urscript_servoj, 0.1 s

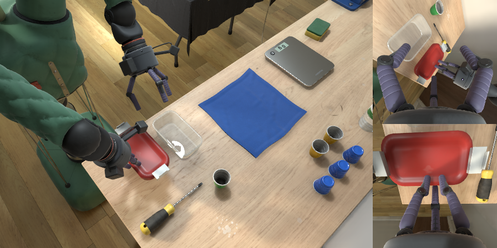R joints -13 56 12 72 0 40 72, 611 60 957, -1 34 -94, 86 48 17, 21. L joints 8 15 21 122 1 -27 -112, 562 199 1060, 74 -12 -66, 67 -2 74, 102. Torso joints 330. Camera 962 -52 1690, -40 35 -84, 65 76 1
servoj([-0.2206, 0.9808, 0.2064, 1.2632, 0.0016, 0.6938, 1.2522]) # right
rq_move(202) # right
servoj([0.1416, 0.2685, 0.3648, 2.1346, 0.0116, -0.4692, -1.9574]) # left
rq_move(1) # left
set_torso([0.330])

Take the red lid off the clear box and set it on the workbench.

servoj([-0.1845, 1.0368, 0.2290, 1.2413, -0.0035, 0.6371, 1.2204]) # right
rq_move(235) # right
servoj([0.1151, 0.2888, 0.3265, 2.0856, 0.0065, -0.3391, -1.9384]) # left
rq_move(0) # left
